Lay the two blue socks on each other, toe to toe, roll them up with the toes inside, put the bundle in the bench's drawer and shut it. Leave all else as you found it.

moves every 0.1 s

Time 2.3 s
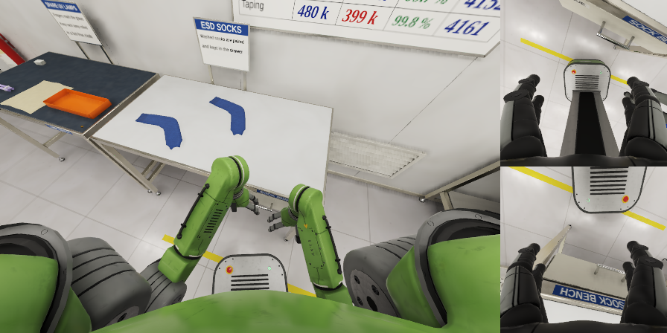C557 R541672293500600500400500496126t518426647i518574647m482574647r482426647e557628221 L490649302500600500600500504126t518574647i518426647m482426647r482574647e452612240

hold
R500497500 L500497500
R500490500e500491500 L500490500e500490500
R500481499e500482500 L500481499e500482500
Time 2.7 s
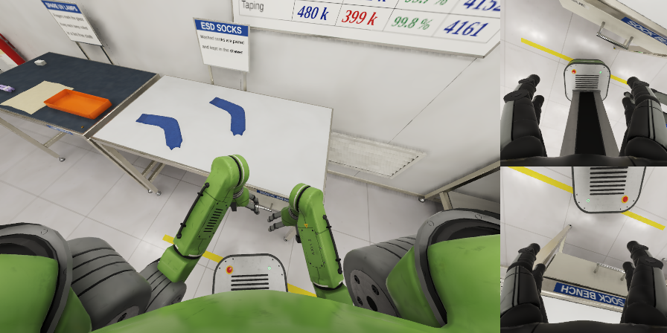C557 R541671293500600500400500496126t518426647i518574647m482574647r482426647e557629221 L490648302500600500600500504126t518574647i518426647m482426647r482574647e452613240

R500476499e500477500 L500476499e500477500
R500476500e500477500 L500476499e500477500
R500480500e500479500 L500480500e500479500
R500488500e500486499 L500488500e500487500
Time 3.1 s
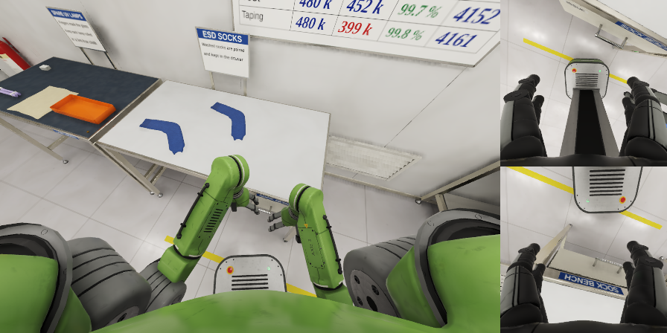C557 R541671293500600500400500496126t518426647i518574647m482574647r482426647e557629221 L490649302500600500600500504126t518574647i518426647m482426647r482574647e452613240

hold
hold
hold
hold
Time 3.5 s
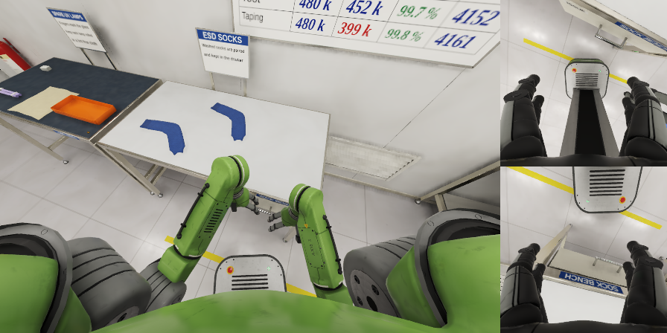C557 R541671293500600500400500496126t518426647i518574647m482574647r482426647e557628220 L490649302500600500600500504126t518574647i518426647m482426647r482574647e452612240

R496497507500507500500t500503500i500498500m500498500r500502500 L494501514500484500500t500497500i500503500m500503500r500497500
R492495514500514500500t500508500i500492500m500492500r500508500 L489503529500468500500t500492500i500509500m500509500r500491500
R491495519500516500500t500512500i500488500m500488500r500512500 L487505538500461500500t500488500i500512500m500512500r500488500
R491495520500516500500t500510500i500489500m500489500r500511500 L488505539500460500500t500489500i500511500m500511500r500489500
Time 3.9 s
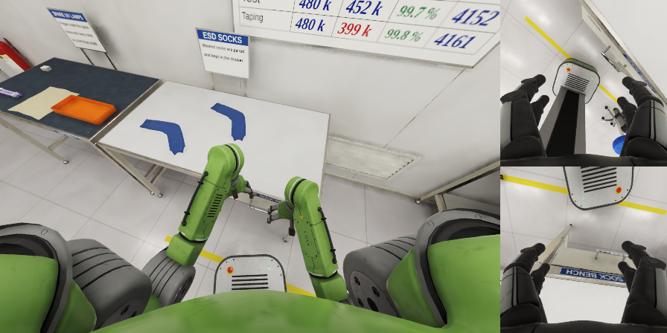C557 R538669299500600500401500515111t518436647i518564647m482564647r482436647e556629227 L486650314500600499589500546111t518564647i518437647m482437647r482563647e455614247

R491494519500516500500t500508500i500489500m500489500r500511500 L487504538501460500500t500492500i500511500m500511500r500489500
R491494518500517500500t500506500i500489500m500489500r500511500e496497520 L487504537501460500500t500494500i500511500m500511500r500489500e507504528
R491493518500517500500t500505500i500489500m500489500r500511500e495493519 L487504537501460500500t500495500i500511500m500511500r500489500e505498528
R491494517501516500500t500505500i500489500m500489500r500511500e495493518 L487503536501461501500t500494500i500511500m500511500r500489500e504494527
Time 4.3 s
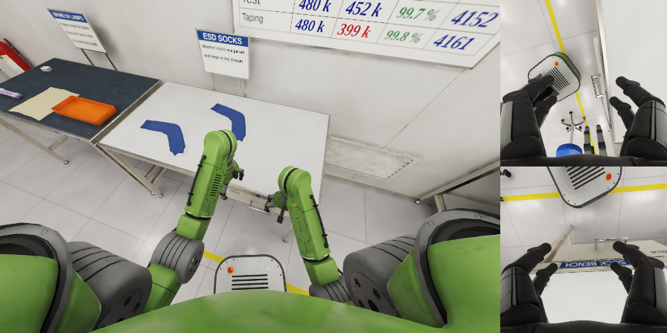C557 R534669307500600500408501539090t518444647i518551647m482551647r482449647e554630236 L480654329500600499549501587090t518555647i518449647m482449647r482551647e458617259

R491494518501516500500t500507500i500489500m500489500r500511500e495496518 L487504536501461501500t500493500i500511500m500511500r500489500
R491494518501516501500t500508500i500489500m500489500r500511500e495496519 L487504538501460500500t500492500i500511500m500511500r500489500
R490493519500516501500t500509500i500489500m500489500r500511500e494495520 L487504539502460500500t500492500i500512500m500512500r500488500
R490493519500517500500t500509500i500488500m500488500r500512500e494494521 L486504539502460500500t500491500i500512500m500512500r500488500
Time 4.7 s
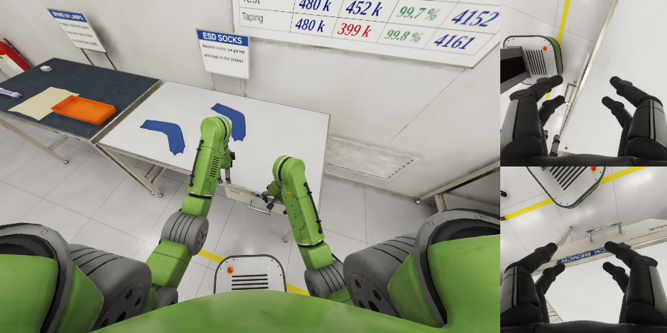C557 R530665315500600500420500559067t518454647i518538647m482538647r482462647e552626244 L475655346500600499493501600067t518546647i518463647m482463647r482537647e460617273

R490493519500517500500t500509500i500489500m500489500r500511500 L486504538501460500500t500491500i500511500m500511500r500489500
R491493518501516500500t500508500i500494500m500494500r500506500 L486504539501461500500t500491500i500505500m500505500r500495500
R491493519501516500500t500511500i500495500m500495500r500505500e494491519 L487503540501461501500t500488500i500504500m500504500r500496500
R491494519501516500500t500501499i500497499m500497499r500503499 L486504540501460501500t500498499i500505499m500505499r500495499
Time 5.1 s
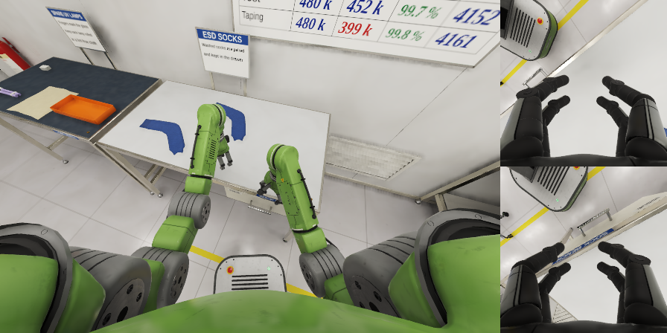C557 R526662323501600500436501577047t518466647i518529647m482529647r482471647e549623252 L469656362500600498440501580046t518533647i518471647m482471647r482529647e460617288

R490493519501517501500t500507499i500487497m500487497r500513497 L486504540502460500500t500490497i500518495m500518495r500482495
R490493519501517501500t500503500i500499500m500499500r500501500 L486504540502460500500t500496500i500501500m500501500r500499500
R490493519500516500500t500505500 L487504540502460500500t500492499i500507498m500507498r500493498
R491493518500515500500t500503500e493487518 L487503538502463500500t500500501i500491502m500491502r500509502
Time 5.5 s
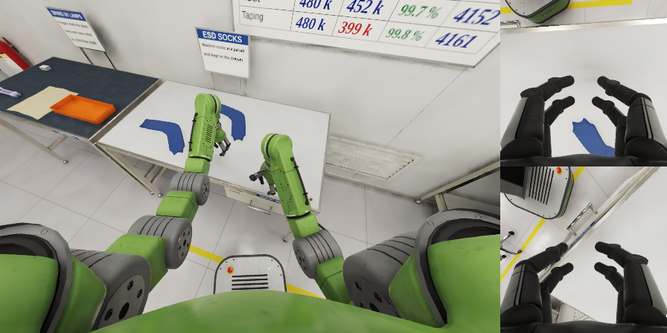C557 R522659332500600500457501590040t518470647i518526647m482526647r482474647e546622261 L463659379500600499406501533031t518527646i518479645m482479645r482521645e458613303

R495496510500509500500i500503500m500503500r500497500 L492502523502477500500i500494501r500506501
R499498502 L498499507502491500500
Rt500501500
hold
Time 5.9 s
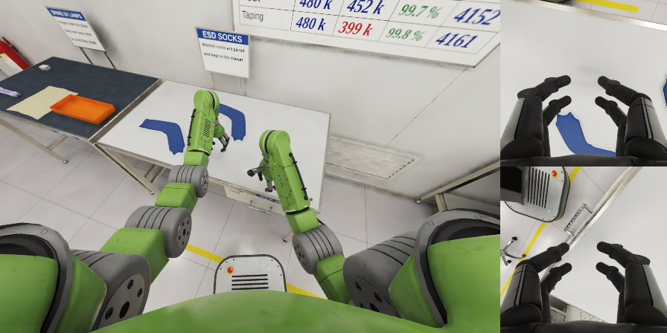C557 R521659333500600500462500592040t518472646i518528647m482528647r482472647e545618263 L462659383500600500402500520039t518528646i518473646m482472646r482527646e457610308

R500499499 L500500498
hold
hold
L500500499
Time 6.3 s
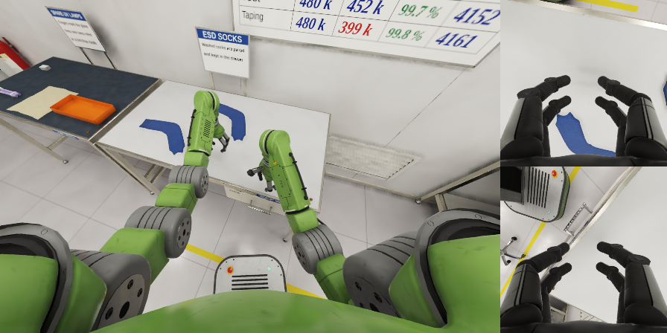C557 R521659333500600500461500592040t518472646i518528647m482528647r482472646e545618263 L462659383500600500402500520040t518528646i518473646m482472646r482527646e457611307

hold
L500499498
hold
hold
B501501499
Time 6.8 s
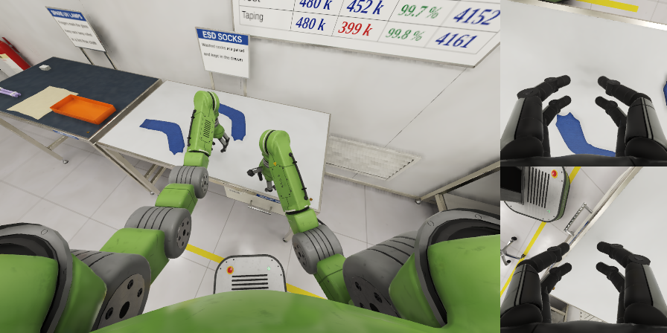C557 R521659333500600500461500592040t518472646i518528647m482528647r482472646e545618264 L462659384500600500402500520040t518528646i518473646m482472646r482527646e457611307

B505505497
B512511494
R499500500500501500500 B518517491
B524522488
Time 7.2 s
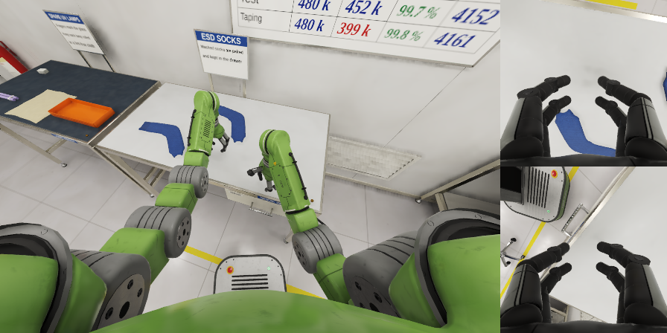C557 R520658334500600500462500592040t518472646i518528646m482528646r482472646e543619266 L461658384500600501402500520040t518528646i518473646m482472646r482527646e455611310

B530527485
B536532482
B540536480
B543539478
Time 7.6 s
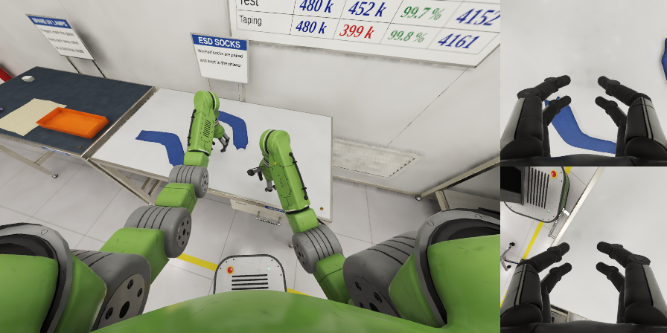C557 R521659334500600500462500593040t518472646i518528646m482528646r482472646e543619266 L461659384500600500402500520040t518528646i518473646m482472646r482527646e455611311

B547542476
B551546475
B553548474
B553548473
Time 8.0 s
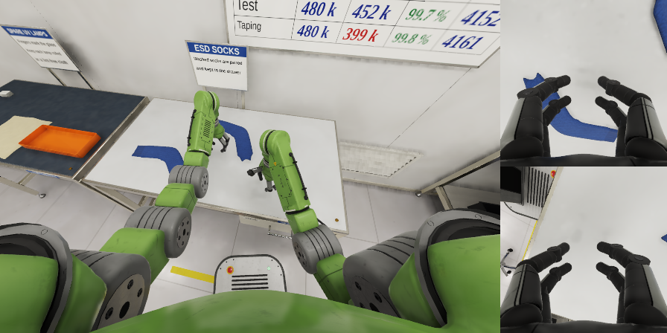C557 R521659334500600500462500593040t518472646i518528646m482528646r482472646e545619264 L461659384500600500402500520040t518528646i518473646m482472646r482527646e457611308

B554548473
B554548473
B554548473
B552546474
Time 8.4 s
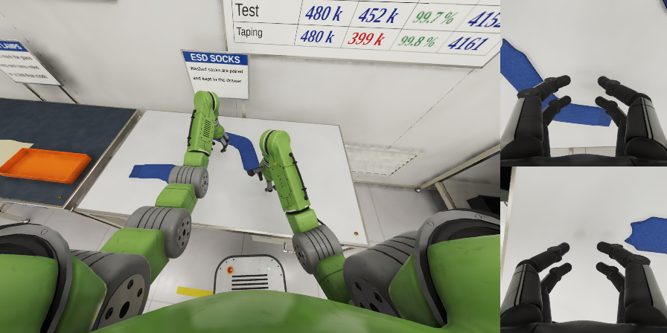C557 R521659333500600500462500593040t518472646i518528646m482528646r482472646e545619263 L462659383500600500402500520040t518528646i518473646m482472646r482527646e457611307

B549544475
B546541477
B542538479
B537534481
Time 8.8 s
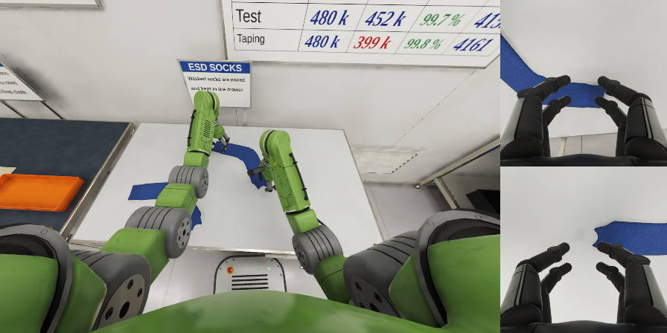C557 R521659333500600500462500593040t518472646i518528646m482528646r482472646e544618264 L462659383500600500402500520040t518528646i518473646m482472646r482528646e456611309

B532529483
B527524486
B521519490
B515514493
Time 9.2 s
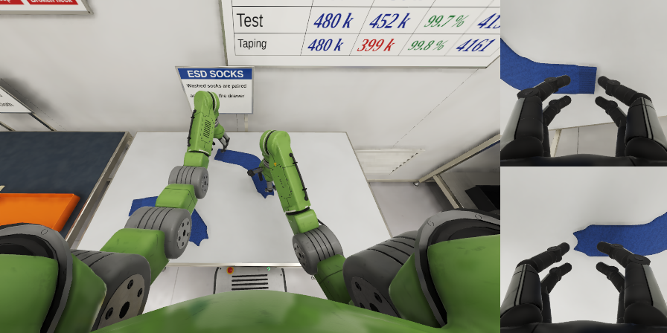C557 R521659333500600500462500593040t518472646i518528646m482528646r482472646e546618262 L462659383500600500402500520040t518528646i518473646m482472646r482528646e458611306

B509508496
hold
hold
hold
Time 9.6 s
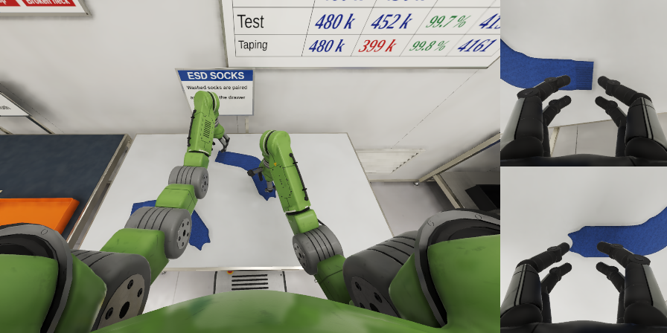C557 R521659333500600500462500593040t518472646i518528646m482528646r482472646e545618263 L462659383500600500402500520040t518528646i518473646m482472646r482528646e457611307

hold
hold
hold
hold
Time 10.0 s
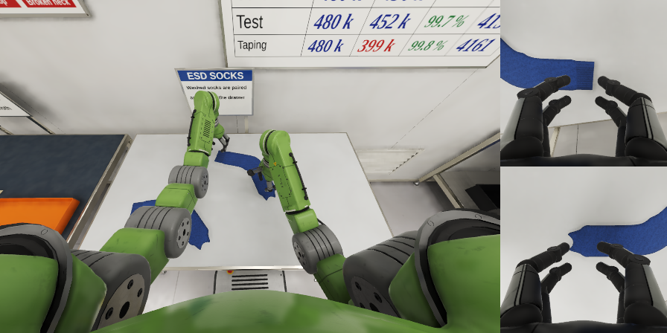C557 R521659333500600500462500593040t518472646i518528646m482528646r482472646e545619263 L462659384500600500402500520040t518528646i518473646m482472646r482528646e457611307

hold
hold
R504517500 L504516501
R507535502 L508534504500501500500
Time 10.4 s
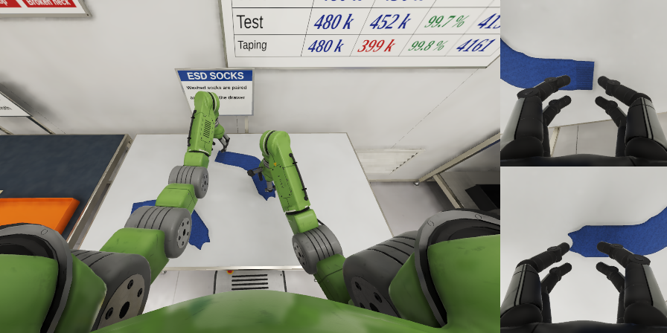C557 R521661334500600500462500593040t518472646i518528646m482528646r482472646e545620264 L462661384500600500402500520040t518528646i518473646m482472646r482528646e457611308

R507541503 L508540504
R504536502 L506535504
R502531500 L503530501
R501525498 L501524499
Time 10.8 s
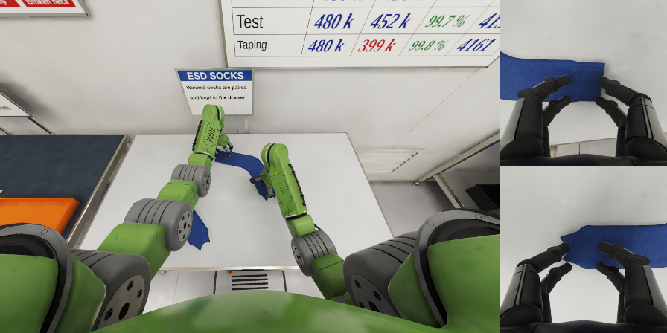C557 R523677334500600499462501593040t518472646i518528646m482528646r482472646e546628262 L464677385500600499402500521040t518528646i518473646m482472646r482528646e458611308

R500514498 L501514497
hold
L500501498
R501502499500500500500
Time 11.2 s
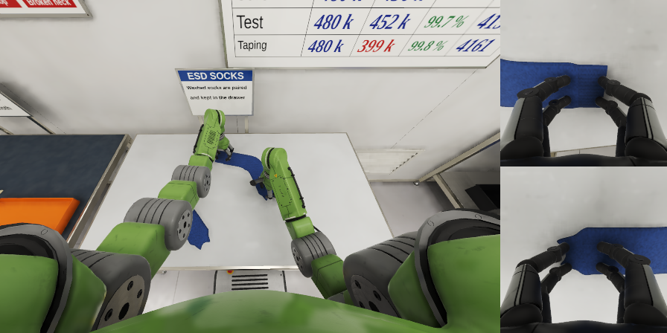C557 R523680335500600500462500593040t518472646i518528646m482528646r482472646e546630262 L465680386500600500402500521040t518528646i518473646m482472646r482528646e458612309

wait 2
Ri500501501m500501501 Lt500500501i500499501r500501501
hold
Rr500500501
Rt500502500i500498500m500498500r500502500 L500501499t500497500i500503500m500502500r500498500
Rt500505500i500495500m500495500r500505500 Lt500494500i500506500m500505500r500495500
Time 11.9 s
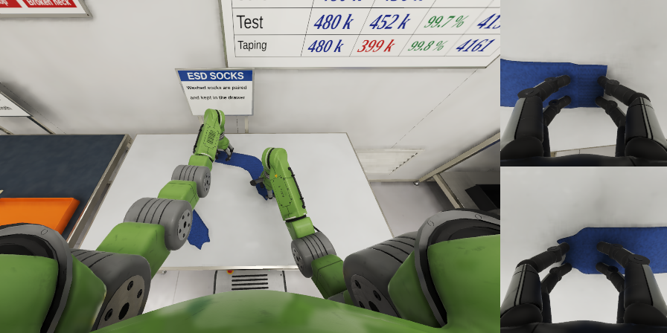C557 R524680335500600501462499593039t518472646i518527647m482527647r482473647e546630262 L465680386500600500402500521039t518527647i518473647m482472646r482527647e458612309

Lr500495500
Rt500505500i500495500m500495500r500505500 Lt500494500i500506500m500505500r500495500
Rt500505500i500495500m500495500r500504500 Lt500494500i500505500m500505500r500495500
Rr500504500 Lt500494500i500505500m500505500r500495500
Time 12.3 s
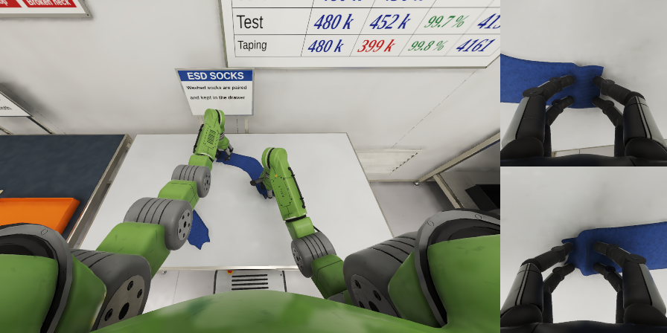C557 R524680335500600501462499593027t518479646i518522646m482522646r482478646e546630262 L465680386500600500402500521024t518520647i518479647m482477646r482522647e458612309

Rt500505500i500496500m500496500r500504500 Lt500495500i500505500m500505500r500495500
Rt500504500i500496500m500496500r500504500 Lt500495500i500505500m500505500r500495500
Rt500504500i500496500m500496500r500504500 Lt500495500i500505500m500505500r500495500
Rt500504500i500496500m500496500r500504500 Lt500495500i500505500m500505500r500495500
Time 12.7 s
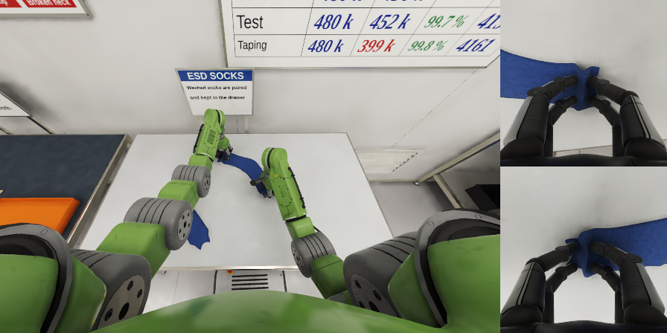C557 R524680335500600501462499593018t518484646i518518646m482519646r482482646e546630262 L465680386500600500402500521014t518514647i518484647m482482647r482516647e458612309

Rt500504500i500496500m500496500r500504500 Lt500495500i500506500m500505500r500495500
Rt500504500m500496500r500504500 Lt500495500i500506500m500505500r500495500
Rt500504500i500496500m500496500r500504500 Lt500495500i500506500m500506500r500495500
Rt500504500m500496500r500504500 Lt500495500i500506500m500506500r500495500
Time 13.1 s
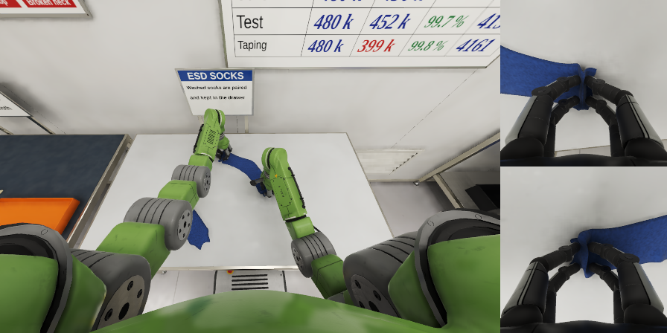C557 R523680335500600501462499593009t518489646i518514646m482515646r482487646e546630262 L465680386500600500402500521002t518507647i518489647m482487647r482510647e458612309

Rt500504500i500496500m500496500r500504500 Lt500495500i500507499m500506500r500495500
Rt500504500i500496500m500496500r500504500 Lt500494500i500503499m500506500r500495500
Rt500504500i500496500m500495500r500504500 Lt500499499m500507499r500494500
Rt500505500i500496500r500504500 Li500503498m500509498r500493499
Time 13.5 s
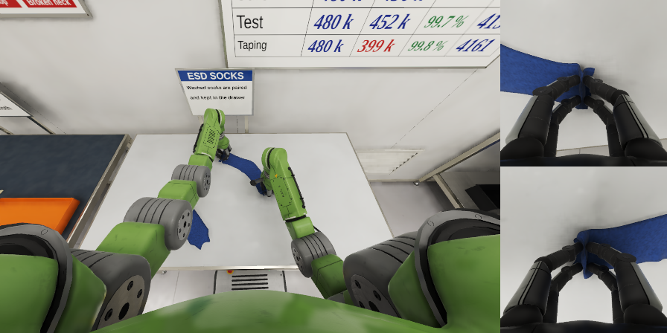C557 R523680335500600501462499593002t518493647i518511646m482512647r482491646e546630262 L465680386500600500402500521002t518505648i518488648m482490648r482507648e458611309

Rt500505500i500495500m500495500r500504500 Lt500492497i500512496m500511496r500491496
Rt500506500m500494500r500505500 Lt500482491i500525488m500524487r500478487
Rt500501499i500499499r500505500 Lt500473485i500536478m500536477r500466477
Ri500499499m500497499r500506500 Lt500471482i500540474m500539473r500463473
Rt500508496i500491496m500491496r500508496 Lr500463474
